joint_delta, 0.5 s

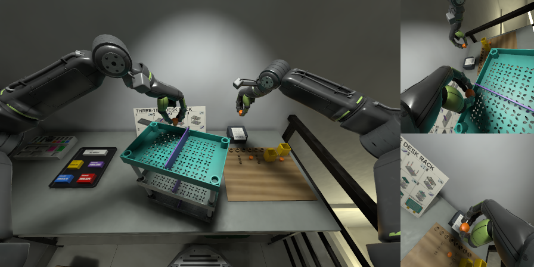R joints 95 40 -84 85 71 -69 38, 617 -188 350, 0 0 -100, 99 16 0, 16, tips 15 29 124, 24 60 125, 6 61 125, -10 43 56, -22 42 51. L joints 98 43 -72 106 95 -74 11, 464 86 421, 0 0 -100, -58 81 0, 16, tips 16 -33 123, 24 -63 125, 6 -65 126, -10 -43 56, -22 -41 51. Torso joints 475. Base. Head 0 43. Camera 107 0 689, 73 0 -68, 0 -100 0

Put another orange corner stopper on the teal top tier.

R520485566420656483202485t501510497i498495498m500495498r500500500l501499500 L481526519490544493405485t502486496i498507498m500506498r500500500l500500500 B500500500 E501500
